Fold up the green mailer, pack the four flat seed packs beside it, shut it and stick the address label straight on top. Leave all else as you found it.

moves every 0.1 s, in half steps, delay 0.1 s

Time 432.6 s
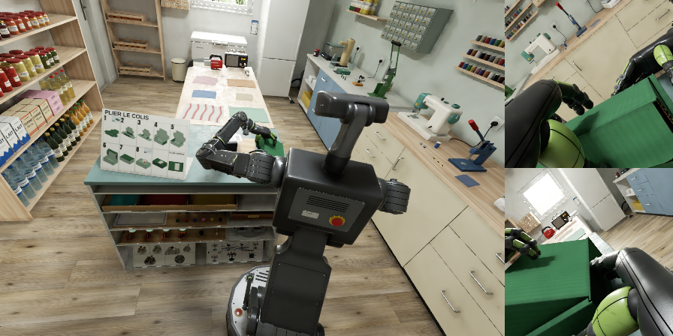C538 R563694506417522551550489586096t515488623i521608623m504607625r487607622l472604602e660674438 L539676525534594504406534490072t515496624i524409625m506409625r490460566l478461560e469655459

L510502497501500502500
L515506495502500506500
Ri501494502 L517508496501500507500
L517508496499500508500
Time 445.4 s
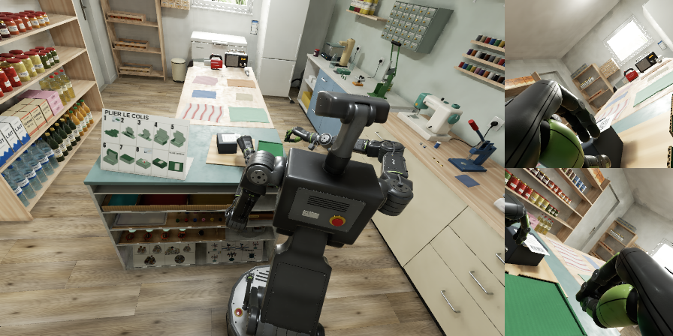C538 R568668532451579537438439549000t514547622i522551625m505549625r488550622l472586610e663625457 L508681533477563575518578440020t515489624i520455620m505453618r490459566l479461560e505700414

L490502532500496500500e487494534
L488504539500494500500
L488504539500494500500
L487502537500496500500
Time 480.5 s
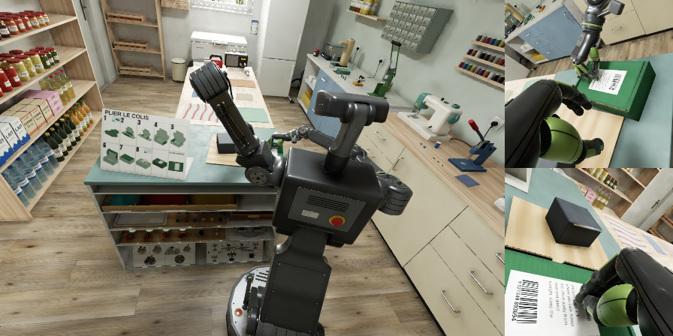C538 R550685535470595505416471546000t514551621i522548625m504551625r488551622l472588610e634638464 L506652491506600506431509428043t515467626i521409626m504409625r490459566l479461560e475557416

R533510493
R512522495
R502514499
hold
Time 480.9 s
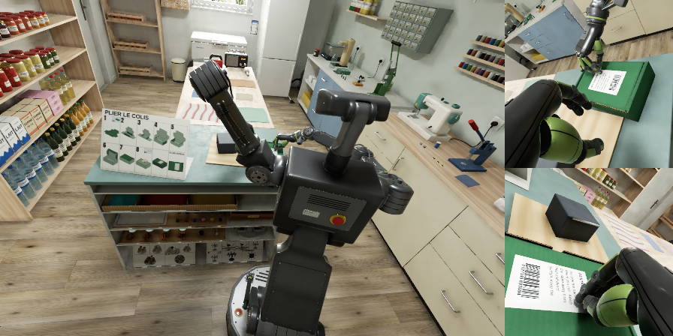C538 R556686534470595506416471546000t514551621i522548625m504550624r488551622l472588610e637639463 L507652490506600507431509428043t515467626i521409626m504409625r490459566l479461560e474557416

hold
hold
hold
hold
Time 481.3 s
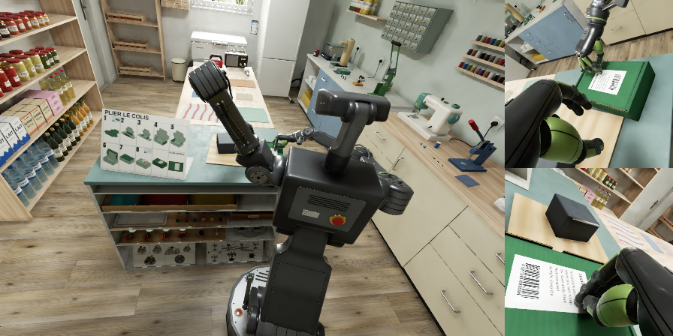C538 R556686534470595506416471546000t514551621i522548625m504550624r488551622l472588610e637639463 L507652490506600507431509429043t515467626i521409626m504409625r490459566l479461560e474557417

R503500497
R505488496
R505478496
R505468496
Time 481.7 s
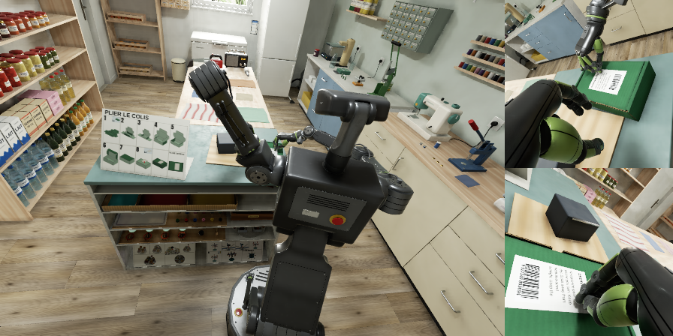C538 R556685534470595505416471546000t514551621i522548625m504550625r488551622l472588610e637639463 L507652491506600506431509428043t515467626i521409626m504409625r490459566l479461560e474557417

R503468495
R503472495
R503482497
R503492497
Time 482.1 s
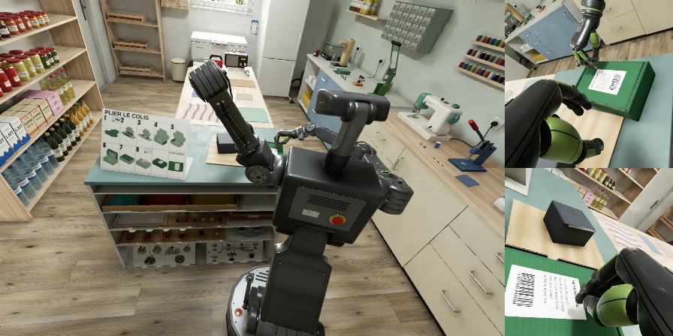C538 R557679534470595505416471546000t514551621i522548625m504550625r488551622l472588610e639635464 L507652490506600507431509428043t515467626i521409626m504409625r490459566l479461560e474557416

hold
hold
R509490489500502500500t505520489i497486493e514484501 Lt500512500i503510500m502510500
R517480480502506499500t502503499i499499499m499506501r499511503l501503499 L503498495t500532499i503499500m502498500e493508498
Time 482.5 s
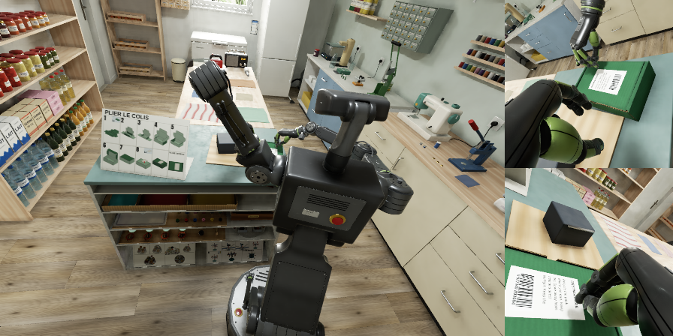C538 R557678533470595505416471547000t514551621i522548625m504551625r488551622l472588610e641634464 L507652491506600507431509429043t515470626i522412626m505412625r490459566l479461560e474557416

R527470469502508496500t500467507i502529505m499534504r497533504l500508497 L505496493t500541498i502485500m502484500
R533466459500510494500t501447505i501552501m500547502r499551500l499512495 L506496492t500532497i500481499m501480500e492506497
R538464455500510494500t502446503i499545500m500545499r499535498l500510496 L505498490
R538464455500510494500t501464496i497528496m501525497r500517497 Li500496499
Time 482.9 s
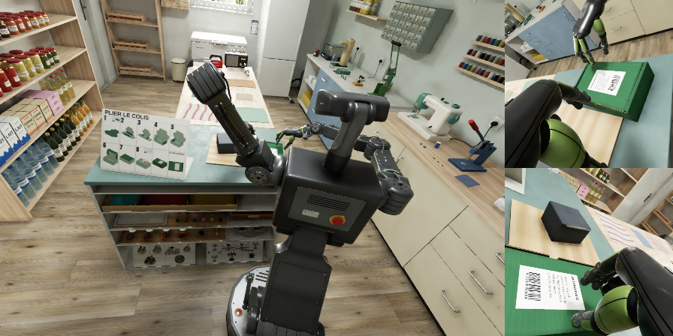C538 R564672525474596509419474553075t514505627i523594628m504595628r486597624l472598606e654622461 L507652489506600507431509429096t515510624i524396625m507395626r490459566l479461560e473558415

R536464459500510494500t501483496i498512496r502510497l500507496 L502498493e492506497
R534464460500512494500m500504499 L505498493
R535462457500512494500r501505499 L505498493
R535462457500510494500 L503498492e493504495
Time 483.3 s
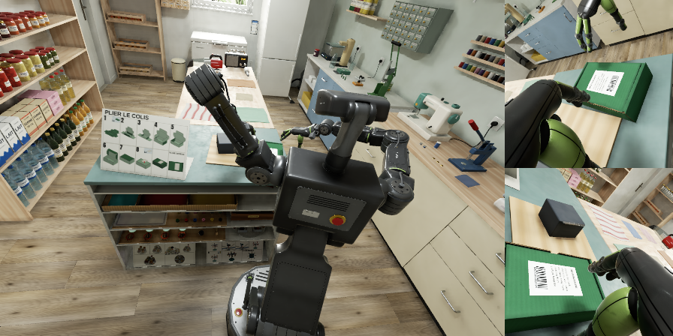C538 R572664517479597512423477559096t515488623i521601626m504606626r488607621l472604602e663608456 L508652489506600507431509429096t515512623i524395625m507394626r490459566l479461560e472559414

R536464459500510494500 L505498490
R532466460499510496500
R525472468500508497500 L503496495
R520480477500506497500 L503496495
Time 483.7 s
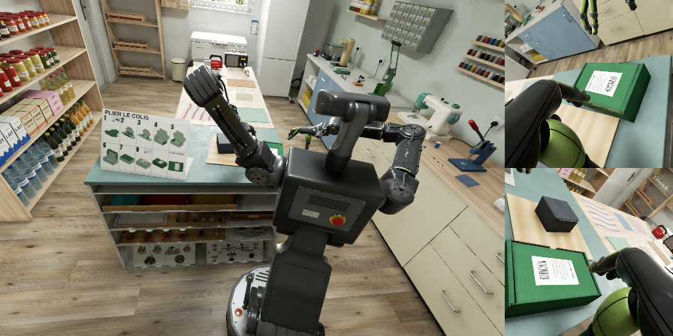C538 R579657509483598514427478565096t515488623i521601626m504607625r487607622l472605602e669599450 L508652487506600507431509428096t515512623i524395625m507394626r490459566l479461560e471559413

R511488485
hold
hold
hold
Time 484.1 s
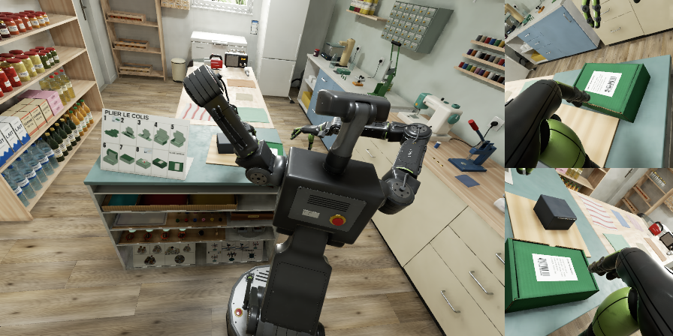C538 R580656508484598514427479566096t515488623i521601626m504607625r487607622l472605602e671598449 L509652487506600507431509428096t515512623i524395625m507394626r490459566l479461560e471559412

L503498497
hold
hold
hold
hold
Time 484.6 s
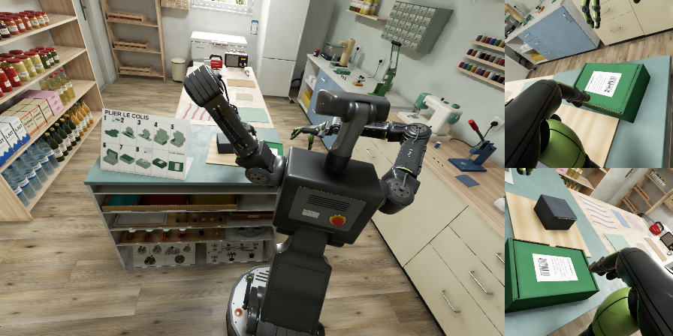C538 R580656508484598514427479565096t515488623i521601626m504607625r487607622l472605602e671598449 L509652487506600507431509428096t515512623i524395625m507394626r490459566l479461560e471559412

hold
hold
hold
hold
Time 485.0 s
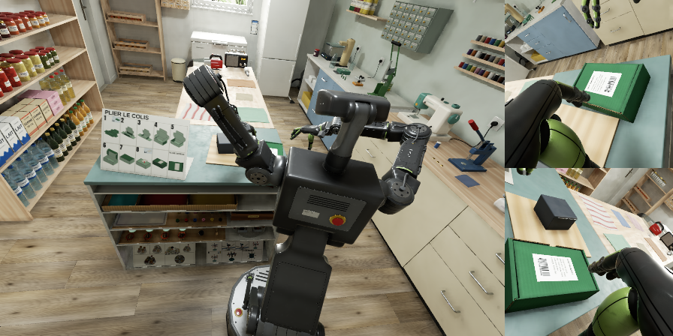C538 R580656508484598514427479565096t515488623i521601626m504607625r487607622l472605602e671598449 L509652487506600507431509428096t515512623i524395625m507394626r490459566l479461560e471559412

hold
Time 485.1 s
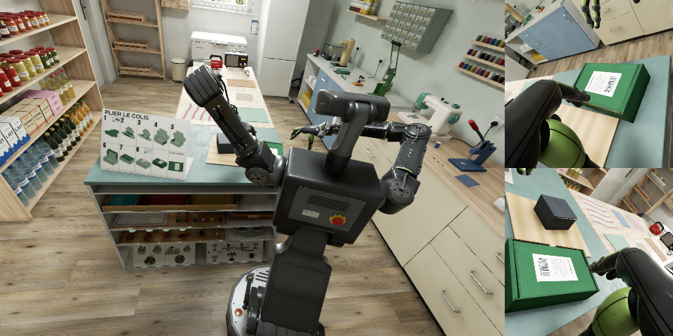C538 R580656508484598514427479565096t515488623i521601626m504607625r487607622l472605602e671598449 L509652487506600507431509428096t515512623i524395625m507394626r490459566l479461560e471559412

hold
hold
hold
hold
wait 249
done
